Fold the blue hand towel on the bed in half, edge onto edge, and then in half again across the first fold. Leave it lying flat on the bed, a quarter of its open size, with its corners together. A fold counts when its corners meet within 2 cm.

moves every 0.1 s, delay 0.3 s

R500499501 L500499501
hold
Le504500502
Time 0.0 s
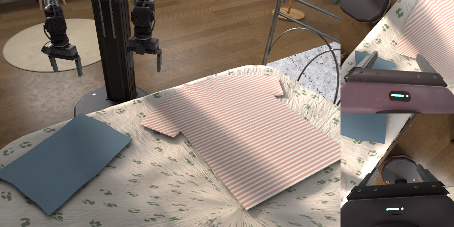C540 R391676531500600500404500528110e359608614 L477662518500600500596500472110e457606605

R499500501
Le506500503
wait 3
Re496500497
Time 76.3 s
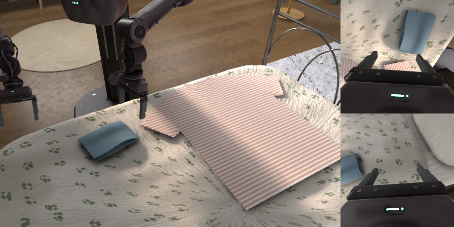C540 R363686460521568430404500471110e305611566 L468672463490599490431500572110e512587532

hold
hold
hold
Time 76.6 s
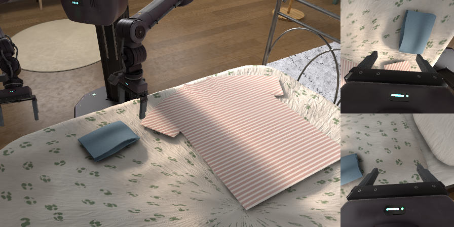C540 R363686460521568430404500471110e305611566 L468672463490599490431500572110e512587532

done
